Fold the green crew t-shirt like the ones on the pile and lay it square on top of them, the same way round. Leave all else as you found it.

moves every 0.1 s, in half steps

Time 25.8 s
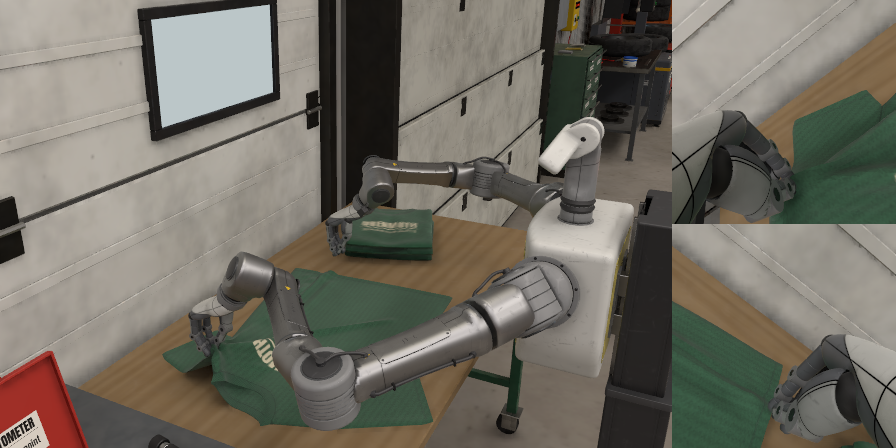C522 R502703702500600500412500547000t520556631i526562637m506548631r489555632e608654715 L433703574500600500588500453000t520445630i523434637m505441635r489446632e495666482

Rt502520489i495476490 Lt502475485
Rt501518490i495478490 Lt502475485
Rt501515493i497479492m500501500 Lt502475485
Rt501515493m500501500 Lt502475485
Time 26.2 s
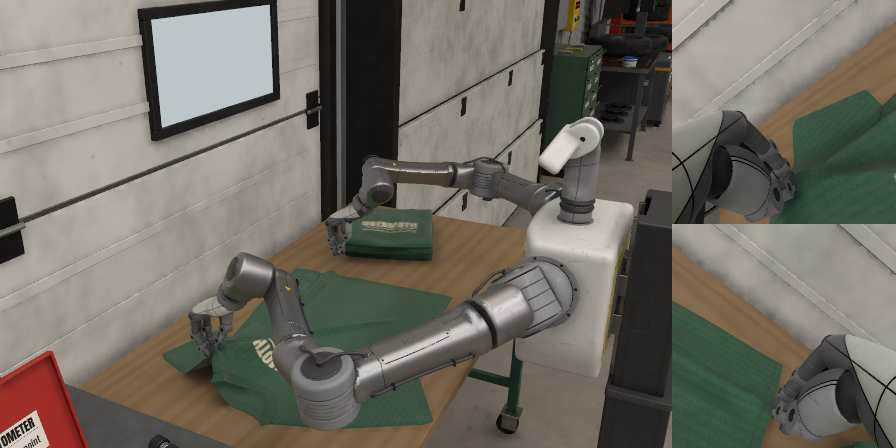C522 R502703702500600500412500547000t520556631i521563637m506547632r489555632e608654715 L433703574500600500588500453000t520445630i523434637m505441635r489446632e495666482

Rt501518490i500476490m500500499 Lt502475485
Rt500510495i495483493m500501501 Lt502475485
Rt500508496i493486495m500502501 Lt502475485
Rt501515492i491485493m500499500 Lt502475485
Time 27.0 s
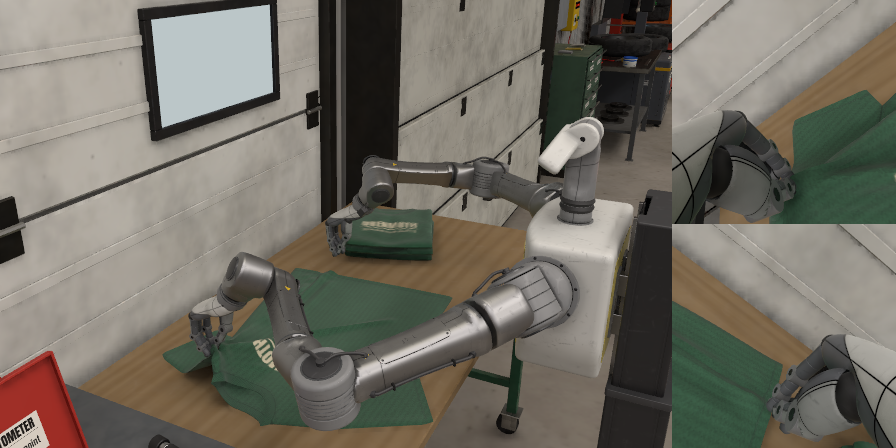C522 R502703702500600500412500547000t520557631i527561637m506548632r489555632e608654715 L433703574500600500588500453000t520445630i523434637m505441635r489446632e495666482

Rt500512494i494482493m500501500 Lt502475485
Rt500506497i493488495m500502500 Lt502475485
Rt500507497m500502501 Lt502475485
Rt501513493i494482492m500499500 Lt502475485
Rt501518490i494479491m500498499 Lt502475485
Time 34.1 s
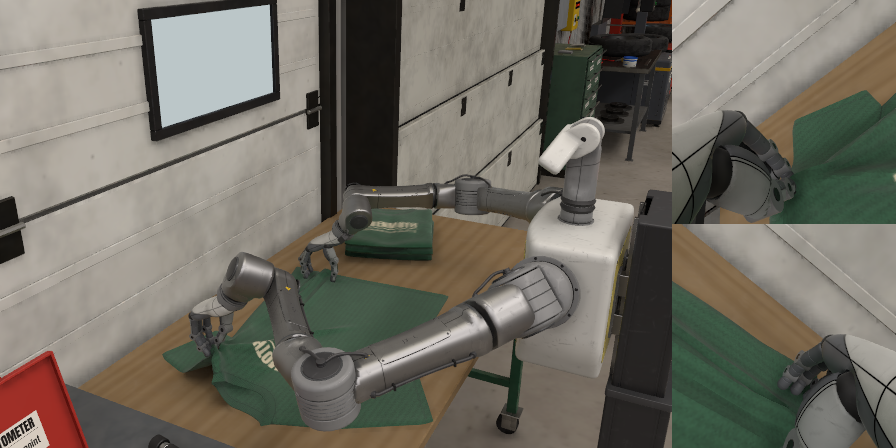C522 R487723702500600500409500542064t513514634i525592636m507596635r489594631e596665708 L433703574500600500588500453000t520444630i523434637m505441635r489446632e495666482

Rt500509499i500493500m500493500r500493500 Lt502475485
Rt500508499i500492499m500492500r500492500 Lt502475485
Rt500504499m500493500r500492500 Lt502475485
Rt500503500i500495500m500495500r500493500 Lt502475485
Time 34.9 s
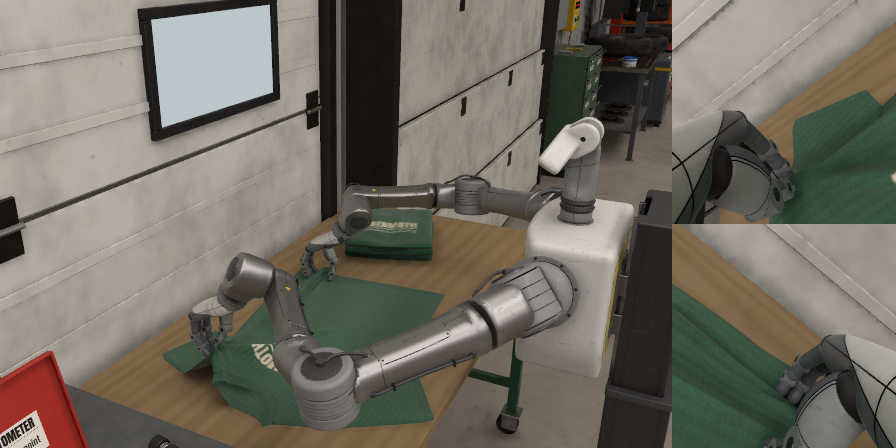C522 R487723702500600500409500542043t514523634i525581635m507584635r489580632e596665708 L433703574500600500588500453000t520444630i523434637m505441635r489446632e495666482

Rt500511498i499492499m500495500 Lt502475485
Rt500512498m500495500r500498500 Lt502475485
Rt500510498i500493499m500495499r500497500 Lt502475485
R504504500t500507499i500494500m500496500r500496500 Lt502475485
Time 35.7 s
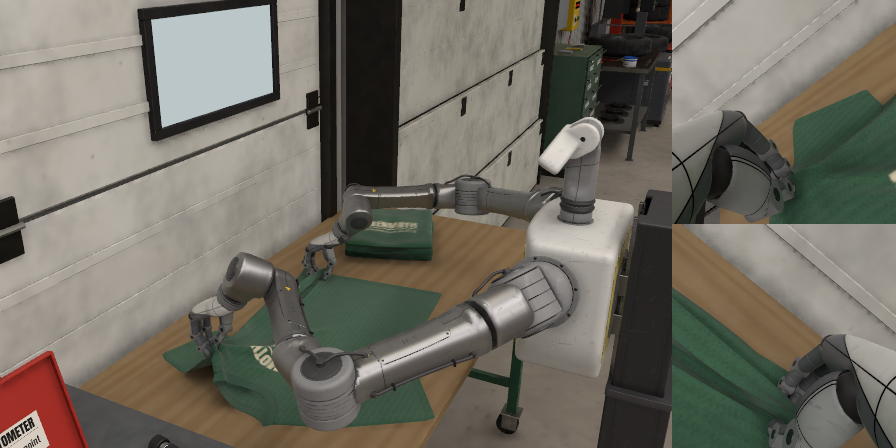C522 R487723702499600500409499542016t517539631i524569634m507573634r489571631e596665708 L433703574500600500588500453000t520444630i523434637m505441635r489446632e495666482

R503504499t499503500i500497500r500498500 Lt502475485
Rt499503500i500497500m500498501r500498500 Lt502475485
Rt499504499i500496499m500497500r500497500 Lt502475485
Rt499504499m500497500r500497500 Lt502475485
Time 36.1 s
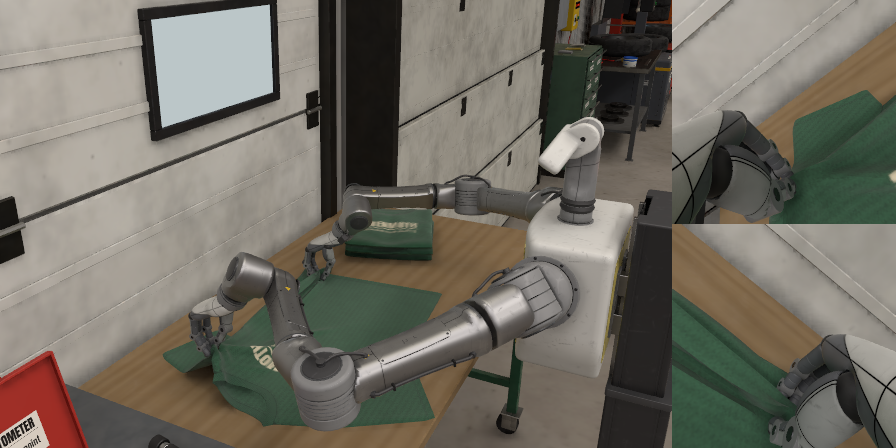C522 R487723702499600500409499542010t517541631i524566634m506570634r489568631e596665708 L433703574500600500588500453000t520444630i523434637m505441635r489446632e495666482

Rt499504499i500496500m500497500r500497500 Lt502475485
Rt499503499 Lt502475485
Rt499503499m500498500r500498500 Lt502475485
R504506500t499504499i499497499m500498500r500498500 Lt502475485
Rt499504499i499497499 Lt502475485
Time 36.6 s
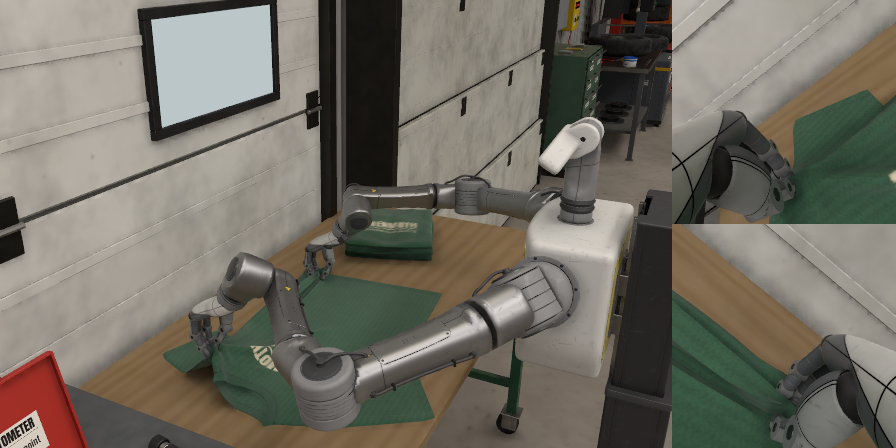C522 R487723701499600500409499542005t518544631i524563634m506566634r489564631e596665708 L433703574500600500588500453000t520444630i523434637m505441635r489446632e495666482

Rt499504499 Lt502475485
R504504501t499504499i500496499m500498500r500499500 Lt502475485
Rt499504499 Lt502475485
Rt499504499r500499500 Lt502475485
Rt499504499 Lt502475485
Rt499505499r500499500 Lt502475485
Rt499505499i499496499m500498500 Lt502475485
Rt500505499r500499500 Lt502475485
Rt500505498i499495499r500499500 Lt502475485
Rt500506498m500498500r500499500 Lt502475485
Rt500506498i500494499r500499500 Lt502475485
Rt500506498m500498499 Lt502475485
Rt500506498m500497499r500499500 Lt502475485
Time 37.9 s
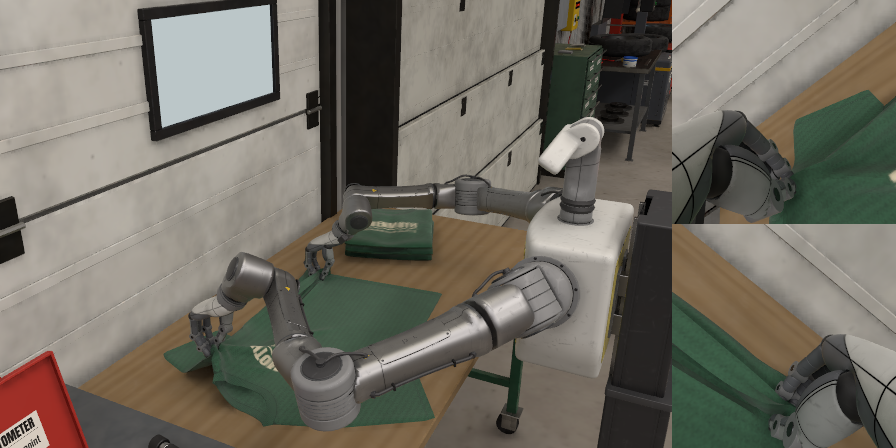C522 R487723702499600500409499542003t518544632i525562635m507564634r489561631e596665708 L433703574500600500588500453000t520444630i523434637m505441635r489446632e495666482

R503502499t500507498r500499500 Lt502475485
R503500499499502497500t500507498 Lt502475485
R504498500t500507498i499494498r500499500 Lt502475485
R504494500501502498500t500507497 Lt502475485
R504492500t500507497m500497499r500499500 Lt502475485
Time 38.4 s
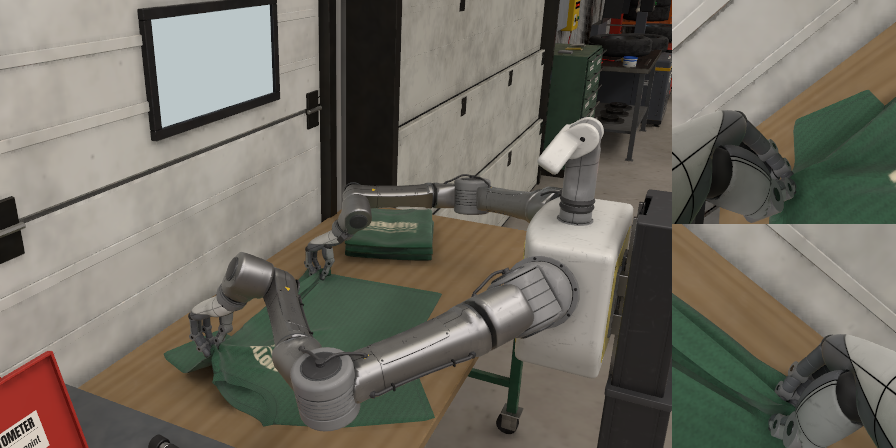C522 R487722702501600500410501543002t518544632i525562635m507564634r489560631e596665708 L433703574500600500588500453000t520444630i523434637m505441635r489446632e495666482

R504488500500502500500t500507497 Lt502475485
R506484502t500507498 Lt502475485
R507478505499502502500t500507498 Lt502475485
R511474504500502500500t500508498 Lt502475485
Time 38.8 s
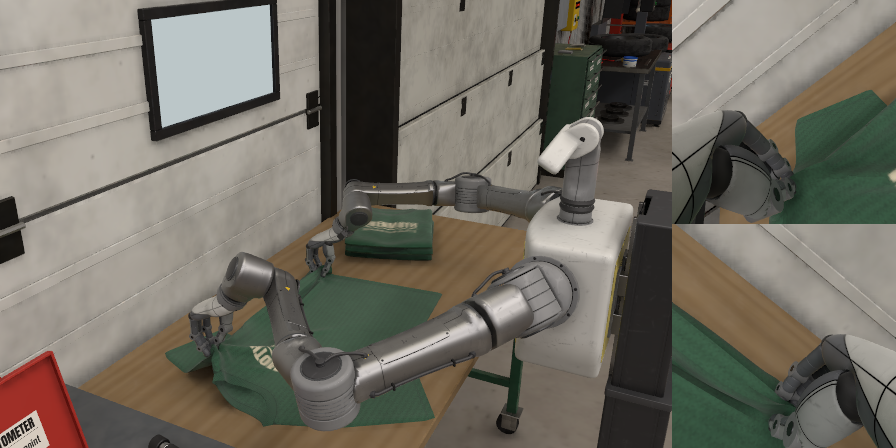C522 R488720702501600500410501544002t518544632i525562635m507563634r489559631e597663709 L433703574500600500588500453000t520444630i523434637m505441635r489446632e495666482

R519468501500502500500t500508497 Lt502475485
R526462499500502500500t500508497 Lt502475485
R532458499500502500500t500508497i499493498 Lt502475485
R537456499500502500500t500508497 Lt502475485
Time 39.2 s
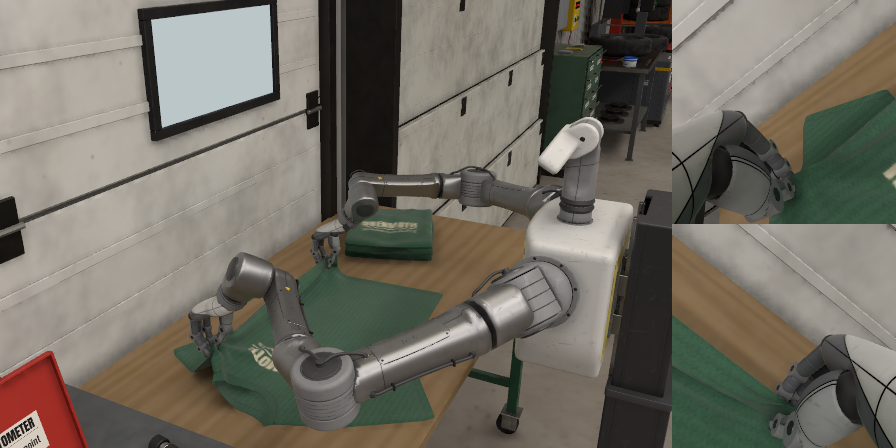C522 R492714702500600500411500546002t518545632i525562635m507563634r489559631e601659711 L433703574500600500588500453000t520444630i523434637m505441635r489446632e495666482

R538456495500502500500t500508497 Lt502475485
R536456490t500508497r500499500 Lt502475485
R525466490499502497500t500508497m499497499 Lt502475485
R512482496t500508497 Lt502475485
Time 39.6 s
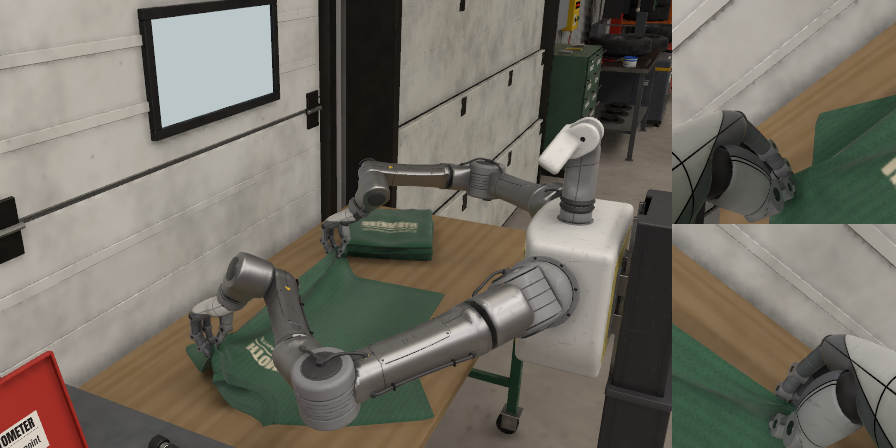C522 R499705701500600500412500547002t518544632i525562635m507563634r489559631e606654714 L433703574500600500588500453000t520444630i523434637m505441635r489446632e495666482

Rt500508497 Lt502475485
R502500501500500500500t500508497 Lt502475485
Rt500508497 Lt502475485
Rt500508497 Lt502475485
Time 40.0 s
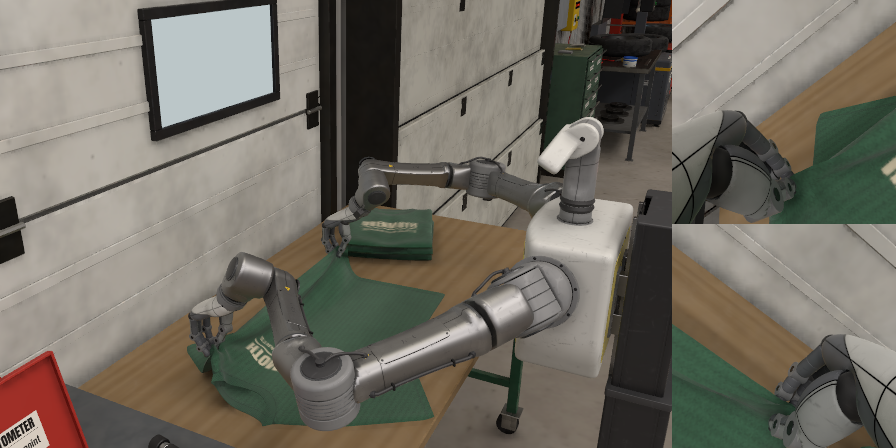C522 R499704701501600500412501548002t518544632i525562635m506563634r489558631e606654714 L433703574500600500588500453000t520444630i523434637m505441635r489446632e495666482

Rt500508497 Lt502475485
R505492498t500508497 L505494498t502475485
R510486495t500508497 L513486494t502475485
R518476492t500508497 L519476490t502475485
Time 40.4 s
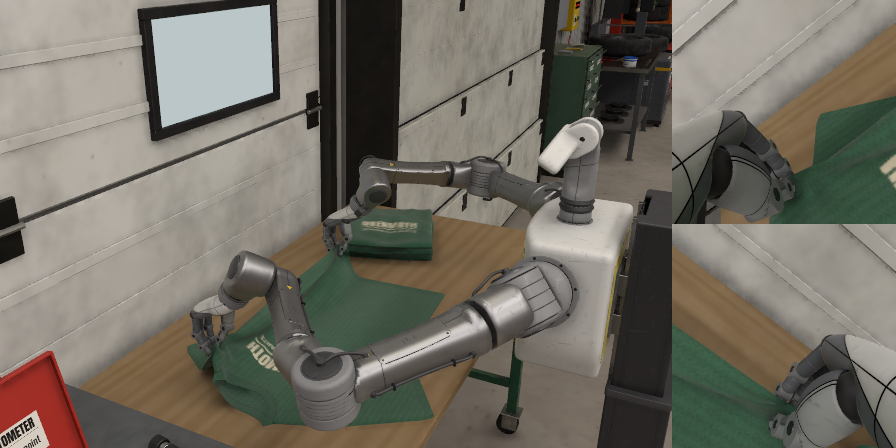C522 R500703700501600500412501548002t518544632i525562635m506563634r489558631e606653714 L434702574500600500588500453000t520444630i523434637m505441635r489446632e495665481

R524472488t500508497 L521472489t502475485
R526470486t500508497 L524468488t502475485
R526470486t500508497 L526466486t502475485
R529466485t500508497 L527464484t502475485
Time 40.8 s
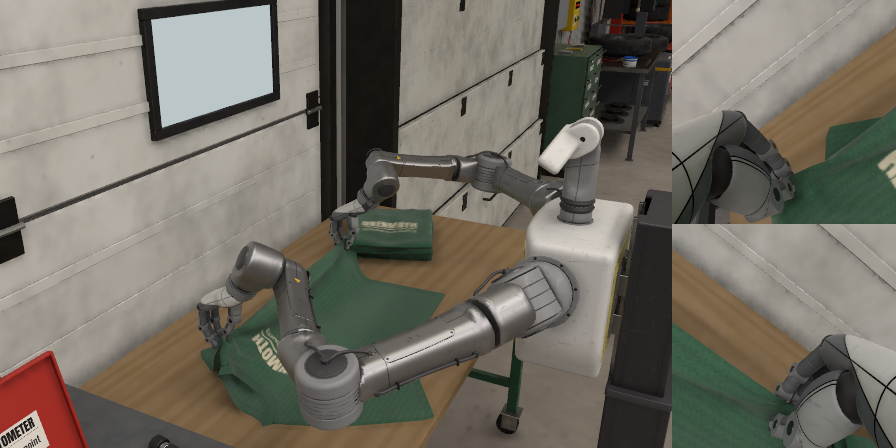C522 R506697697500600500412500548002t518544632i525562635m506563634r489558631e610650715 L439695571499600500588501453000t520444630i523434637m505441635r489446632e496662477

R532464484t500508497 L532464484t502475485
R534462483t500508497 L532462484t502475485
R537462482t500508497 L532460484t502475485
R537462482t500508497 L532460482t502475485
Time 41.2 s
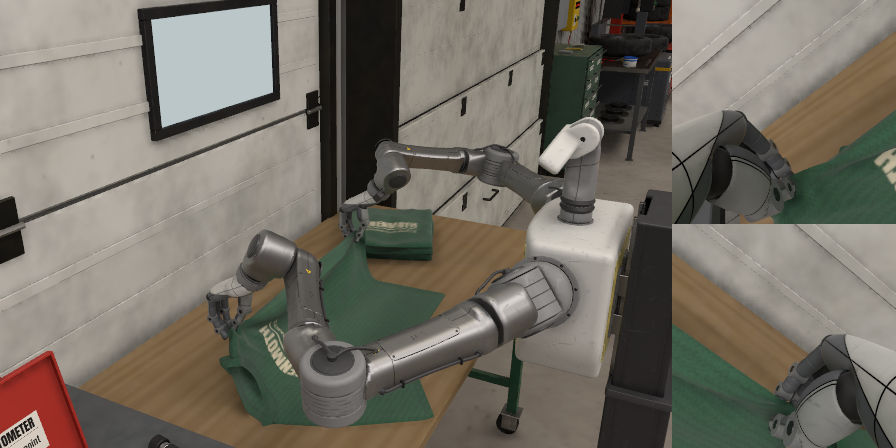C522 R512689694500600500412500548002t518544632i525561635m506563634r489558631e614646717 L445688567499600500588501453000t520444630i523434637m505441635r489446632e498658473

R534462483t500508497 L536462484t502475485
R536460484t500508497 L536462484t502475485
R537462482t500508497 L535462481t502475485
R537462482t500508497 L536460479t502475485
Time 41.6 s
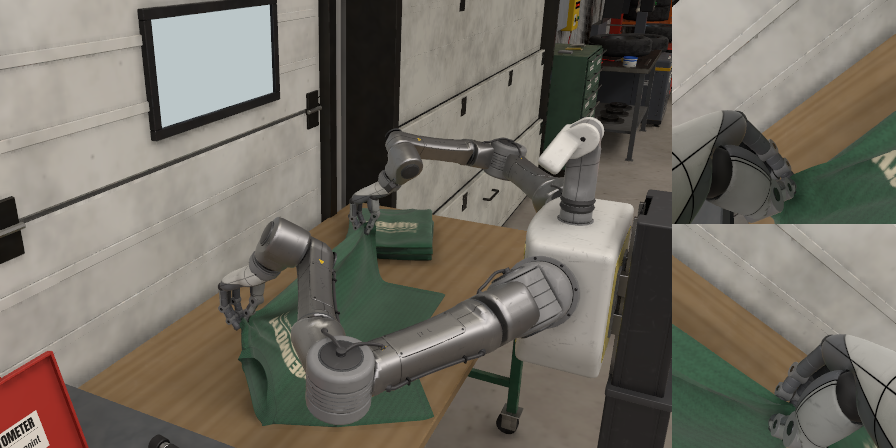C522 R520682690500600500412500548002t518544632i525561635m506563634r489558631e619641718 L452680564499600500588501453000t520444630i523434637m505441635r489446632e500653468

R535464481t500508497 L537464480t502475485
R534464483t500508497 L536466484t502475485
R534464483t500508497 L534466483t502475485
R532464482t500508497 L532466482t502475485
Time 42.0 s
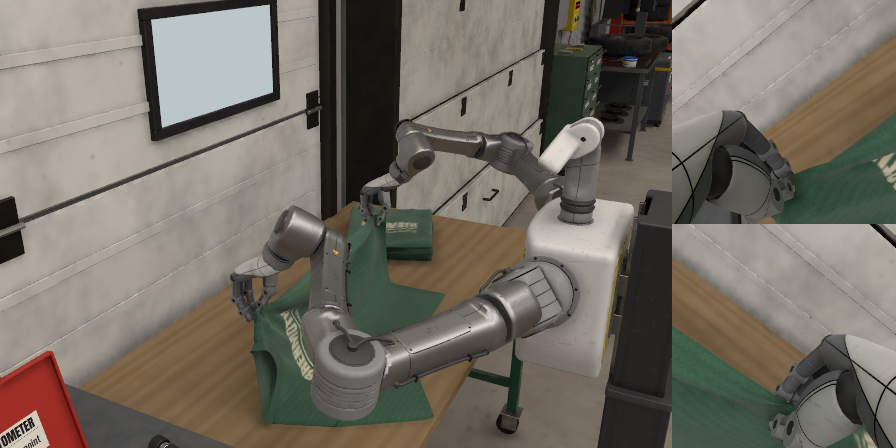C522 R526674686500600500412500548002t518544632i525561635m506563634r489558631e623637718 L459673560499600500588501453000t520444630i523434637m505441635r489446632e503647464

R532468484t500508497 L530468481t502475485
R529472485t500508497 L530470483t502475485
R529474485t500508497 L529474485t502475485
R526476486t500508497 L524478488t502475485
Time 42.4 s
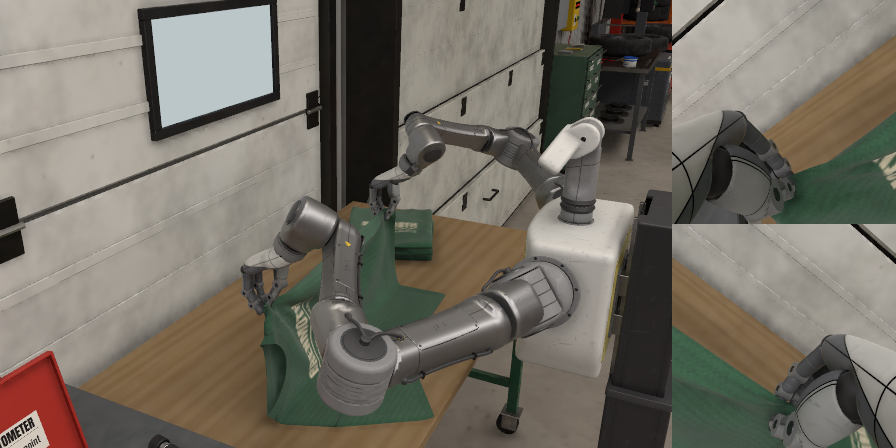C522 R532669683500600500412500548002t518544632i525561635m506563634r489558631e626633718 L465668557499600500588501453000t520444630i523434637m505441635r489446632e506642460

R523478489t500508497 L521480489t502475485
R517484494t500508497 L516486491t502475485
Rt500508497 Lt502475485
Rt500508497 Lt502475485
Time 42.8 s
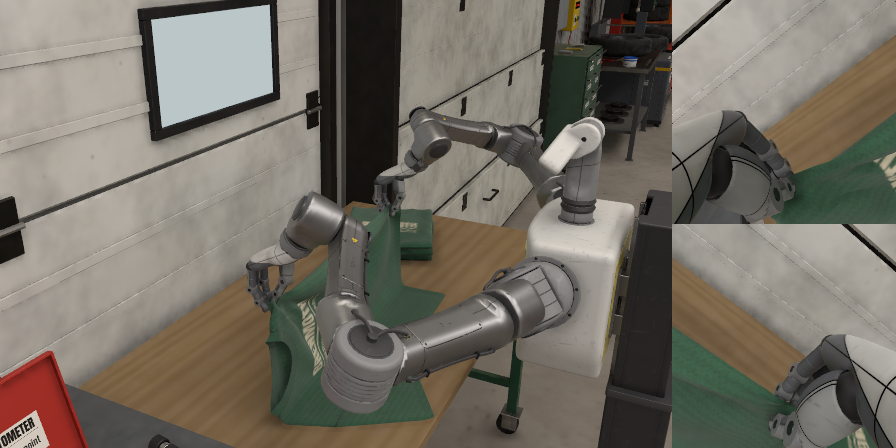C522 R535666682501600500412500548002t518544632i525561635m506563634r489558631e628631718 L467666555500600500588500453000t520444630i523434637m505441635r489446632e507640458

Rt500508497 Lt502475485
Rt500508497 Lt502475485
Rt500508497 Lt502475485
Rt500508497 Lt502475485
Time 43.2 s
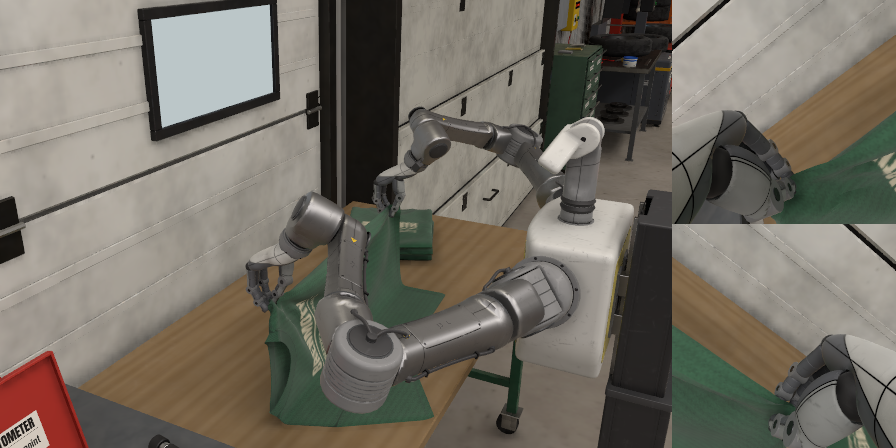C522 R534667682501600500412501548002t518544632i525561635m506563634r489558631e628631718 L467666556500600500588500453000t520444630i523434637m505441635r489446632e507640458

R503498499t500508497 Lt502475485
Rt500508497 Lt502475485
Rt500508497 Lt502475485
Rt500508497 Lt502475485
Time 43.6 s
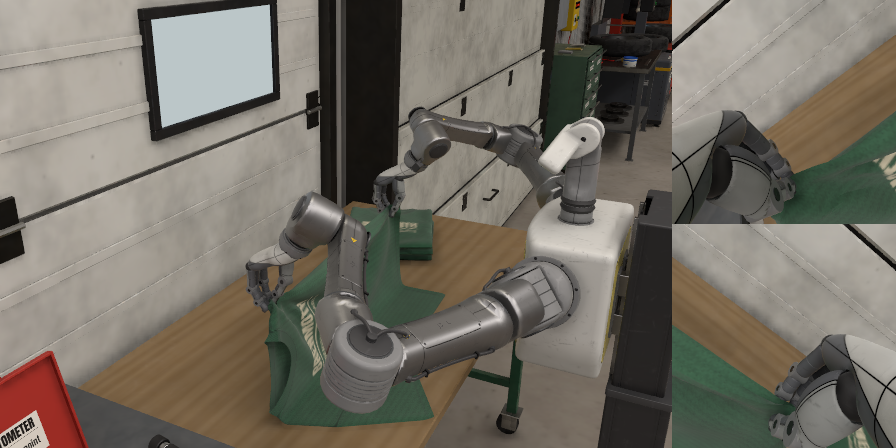C522 R534667682501600500412501548002t518544632i525561635m506563634r489558631e628631718 L467666556500600500588500453000t520444630i523434637m505441635r489446632e507640458

Rt500508497 Lt502475485
Rt500508497 Lt502475485
Rt500508497 Lt502475485
Rt500508497 Lt502475485
Rt500508497 Lt502475485
Rt500508497 Lt502475485
Rt500508497 Lt502475485
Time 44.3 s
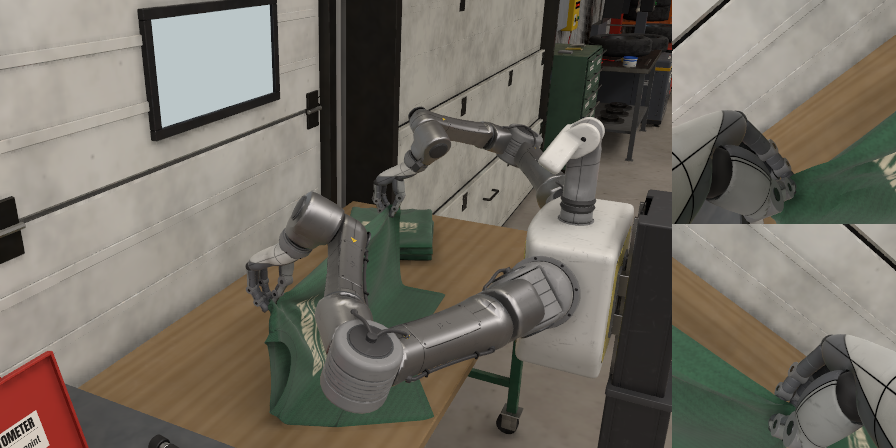C522 R534667682501600500412501548002t518544632i525561635m506563634r489558631e628631718 L467666556500600500588500453000t520444630i523434637m505441635r489446632e507640458

R497502503t500508497 L497500503t502475485
R489504507t500508497 L491502507t502475485
R484506509t500508497 L486506510t502475485
R484506509t500508497 L482506508t502475485
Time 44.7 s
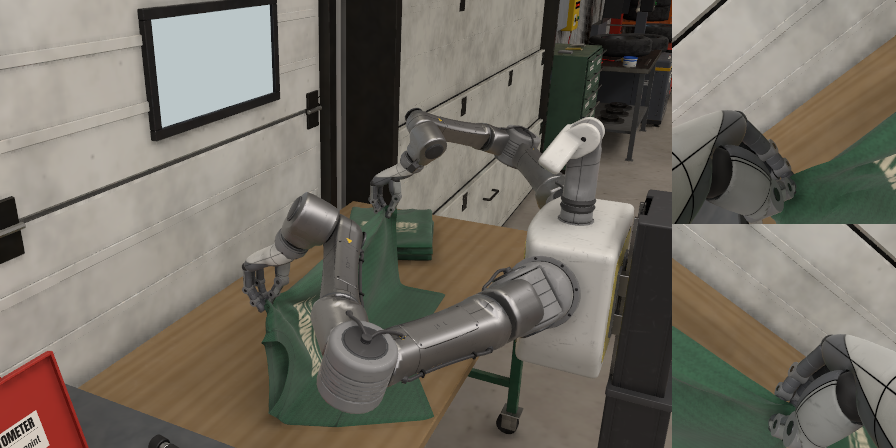C522 R532668683501600500412501548002t518544632i525561635m506563634r489558631e627632718 L465667557500600500588500453000t520444630i523434637m505441635r489446632e506641460

R484506509t500508497 L482508508t502475485
R483508511t500508497 L484508509t502475485
R481510512t500508497 L483510511t502475485
R481510512t500508497 L479510511t502475485
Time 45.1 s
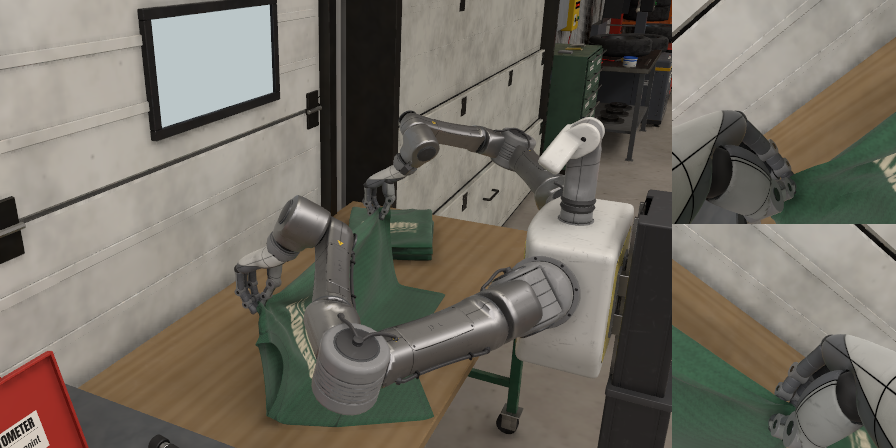C522 R527670686501600500412501548002t518544632i525561635m506563634r489558631e624634718 L460669559500600500588500453000t520444630i523434637m505441635r489446632e504644463

R481512512t500508497 L478512513t502475485
R479514509t500508497 L479512511t502475485e487512517
R481514512t500508497 L479514511t502475485e487512517
R481514512t500508497 L479516511t502475485e489514517
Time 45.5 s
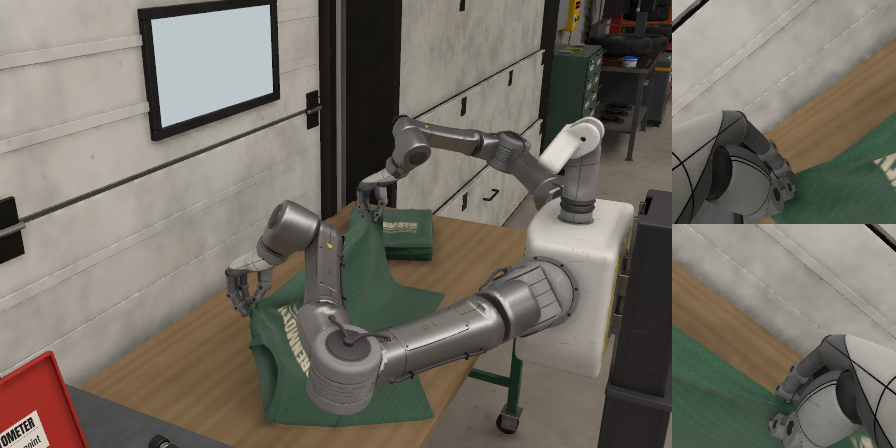C522 R523673688501600500412501548002t518544632i525561635m506563634r489558631e621636718 L455672562500600500588500453000t520444630i523434637m505441635r489446632e501646466

R481518512t500508497 L479518511t502475485
R479520509t500508497 L479520511t502475485
R479522511t500508497 L479524511t502475485
R479522511t500508497 L481524510t502475485
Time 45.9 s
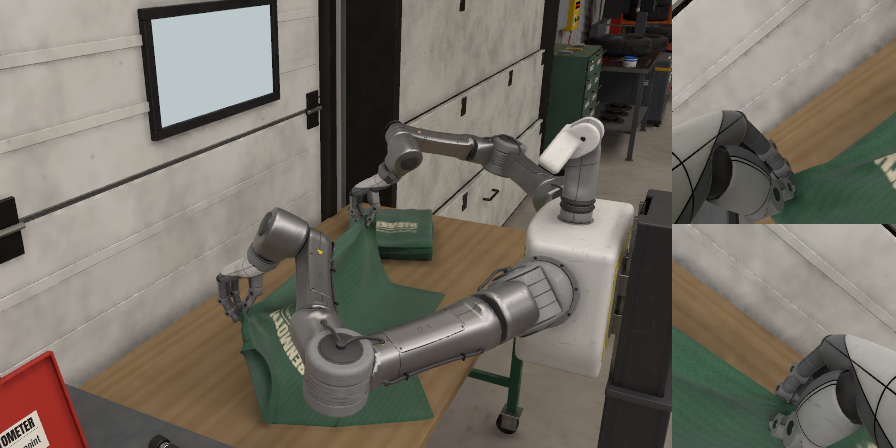C522 R518678691501600500412501548002t518544632i525561635m506563634r489558631e618639717 L450677565500600500588500453000t520444630i523434637m505441635r489446632e499650469

R481524510t500508497 L482526513500500500500t502475485
R483526511500500500500t500508497 L481526512t502475485
R483530511t500508497 L481528510t502475485
R481530512500500500500t500508497 L480530508500500500500t502475485
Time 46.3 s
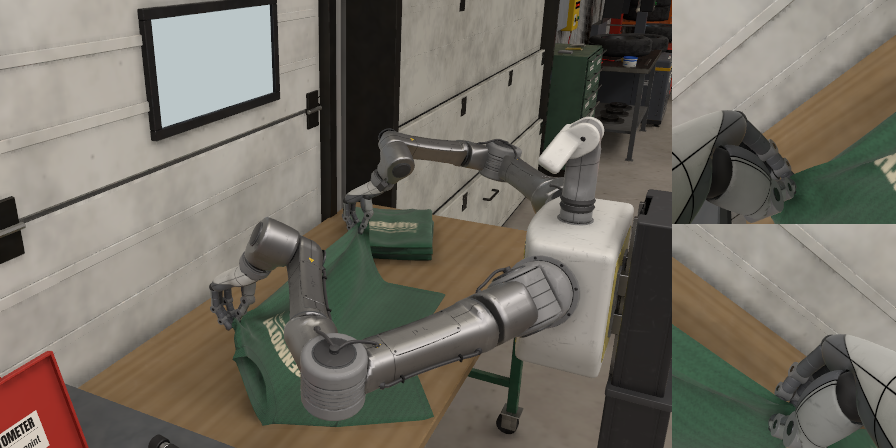C522 R514684693502600500412502547002t518544632i525561635m506563634r489558631e615642717 L446683567501600500588499453000t520444630i523434637m505441635r489446632e498654472

R481530510t500508497 L479530509t502475485
R481530510500500500500t500508497 L481532510498500499500t502475485
R481532510t500508497 L481530510t502475485
R481532512498500499500t500508497 L481532510t502475485
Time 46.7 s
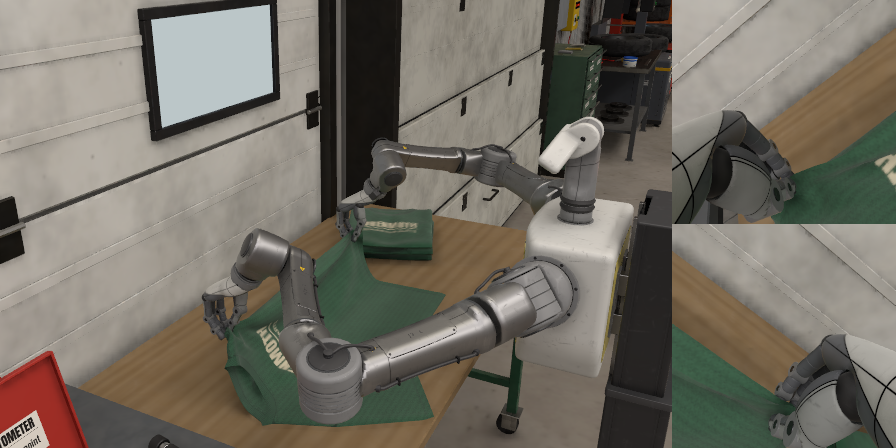C522 R509691696502600499412502547002t518544632i525561635m506563634r489558631e612646716 L442690569502600499588498453000t520444630i523434637m505441635r489446632e496658476

R481530512t500508497 L481532512501500498500t502475485
R481530510499500497500t500508497 L481530512t502475485
R481530510t500508497 L479530509498500499500t502475485
R481530512t500508497 L479532509498500499500t502475485
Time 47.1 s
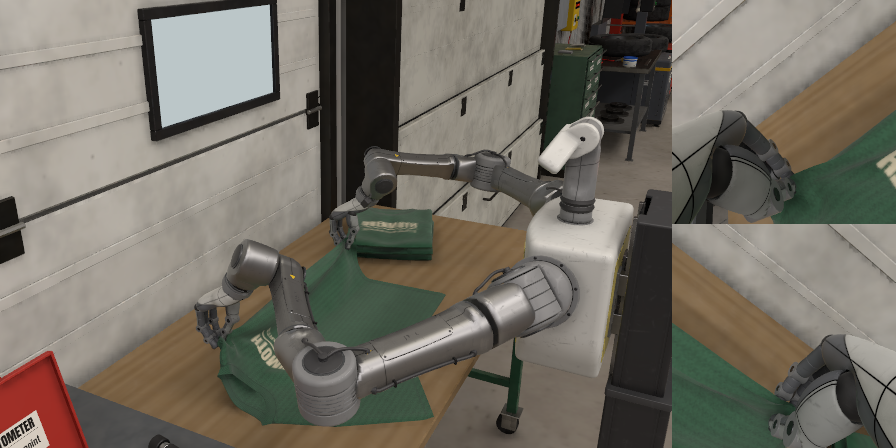C522 R505698698504600498412505547002t518544632i525561635m506563634r489558631e609649715 L437697572503600498588496453000t520444630i523434637m505441635r489446632e495662480

R481530512500500500500t500508497 L479530509t502475485
R480530514t500508497 L479530509499500497500t502475485
R479528511499500497500t500508497 L479530509t502475485
R479528509t500508497 L479528511499500497500t502475485
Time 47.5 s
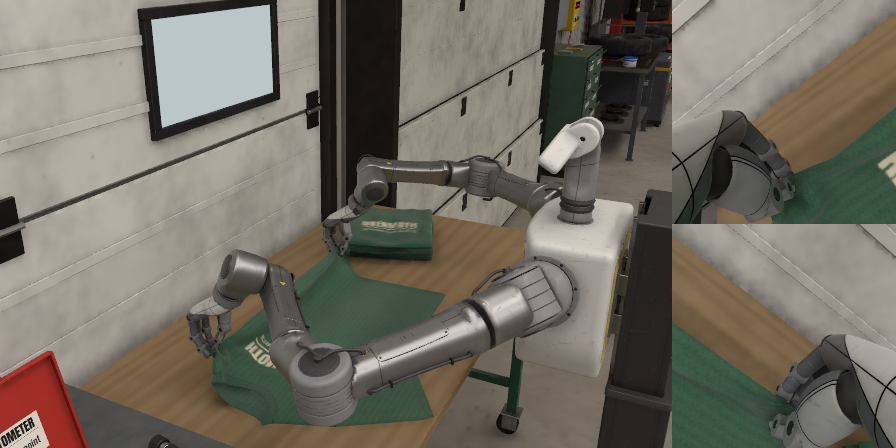C522 R500704701506600497412507547002t518544632i525561635m506563634r489558631e605653714 L432704574505600497588494453000t520444630i523434637m505441635r489446632e494665484

R479526509499500497500t500508497 L479526511499500497500t502476485
R481526512499500497500t500508497 L479524511499500497500t502476485
R481524512499500497500t500508497 L481524512499500497500t502476485
R481524510499500497500t500508497 L479524511t502476486
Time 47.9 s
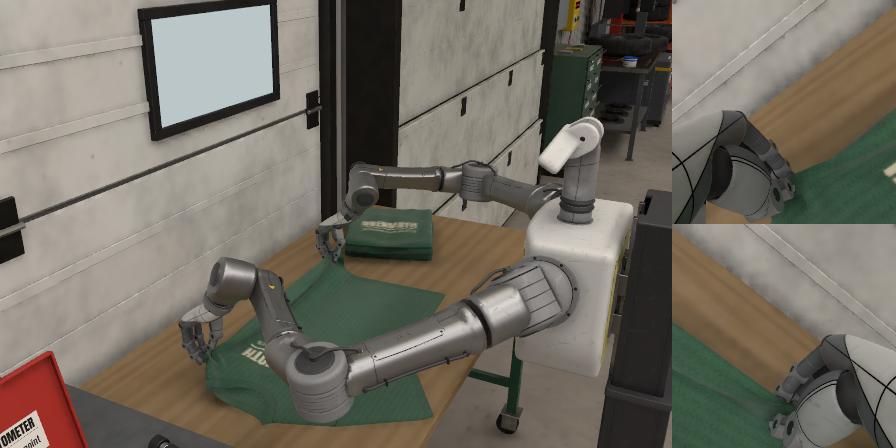C522 R496710703508600496412509547002t518544632i525561635m506563634r489558631e600656712 L428710577508600496588491453000t520444630i523434637m505441635r489446632e492668489

R481522510499500497500t500508497 L481522512498500499500t502476486
R481520510499500497500t500508497 L481518512497500497500t502476486
R479518509t500508497 L480516514t502476486
R479516509499500497500t500508497 L478514513499500497500t502476486
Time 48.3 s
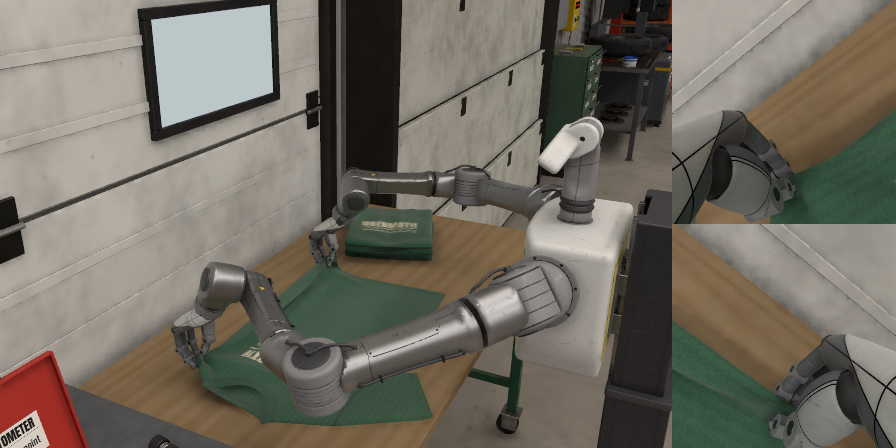C522 R491715705511599495412512547002t518544632i525561635m506563634r489558631e596658709 L423714579510599494587488453000t520444630i523434637m505441635r489446632e491669495

R481514510499502497500t500508497 L481512512499500497500t502476485
R481514510499500497500t500508497 L479510509t502476485
R481512510499500497500t500508497 L481510510498500499500t502476486
R484512509499500497500t500508497 L482510508497500497500t502476486
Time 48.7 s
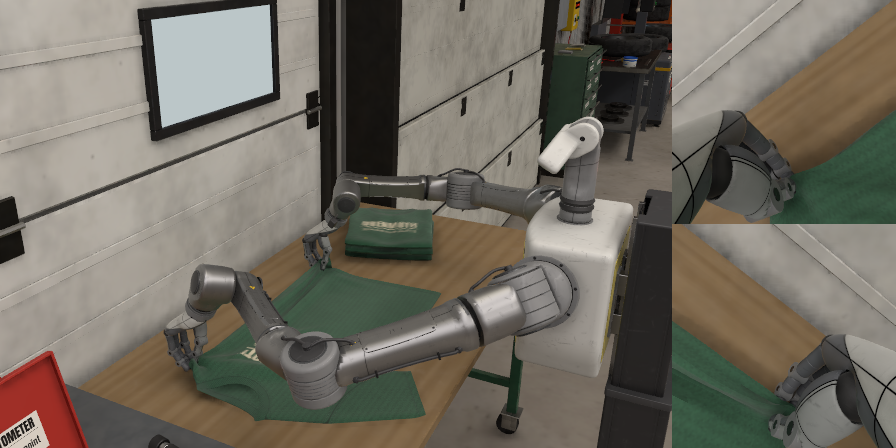C522 R487718707513599493413515547002t518544632i525561635m506562634r489558631e590660706 L419717582513599493587486453000t520444630i523434637m505441635r489446632e490670501

R484510509499500497500t500508497 L482510508t502476486
R486510510499500497500t500509497 L482508508498498499500t502476486
R486508508t500509497 L484504509498500499500t502476486
R489508507498500499500t500509497 L486502508498500499500t502476486
